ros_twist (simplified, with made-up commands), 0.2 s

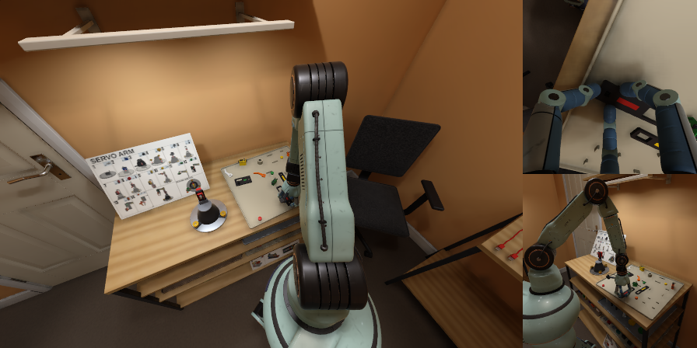R 240 -299 819, 0 -1 -100, 92 -38 0, 29, tips 0 -22 146, 20 12 146, -19 11 147. Base. Head -48 48. Camera 23 152 1553, 45 -50 -74, -74 -67 0

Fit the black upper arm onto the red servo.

twist: {linear: {x: -0.001, y: 0.000, z: 0.024}, angular: {x: 0.00, y: 0.00, z: 0.00}}
gripper: {position: 0.010}
thumb: {thumb_x: 0.000, thumb_y: 0.000, thumb_z: 0.000}
index: {index_x: 0.000, index_y: 0.000, index_z: 0.000}
middle: {middle_x: 0.000, middle_y: 0.000, middle_z: 0.000}
cmd_vel: {linear: {x: 0.000, y: 0.000}, angular: {z: 0.00}}
head: {pan: 0.00, tilt: 0.00}
